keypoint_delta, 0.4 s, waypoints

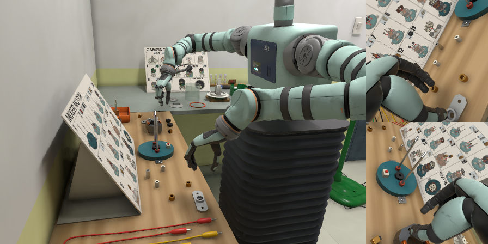R -64 319 1031, 9 99 -10, -56 -4 -82, 12, tips 13 22 105, 13 56 106, 6 37 62. L 65 357 608, 0 100 -2, 98 -1 -18, 34, tips 13 -14 105, 20 -61 105, 5 -61 105. Base. Camera 452, 1 36 93, 100 -4 0

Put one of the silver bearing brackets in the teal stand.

R534445547471502532487504515t500500500i500500500m500500500 L504545479496500513505500478t500498500i500499500m500499500 B500500500
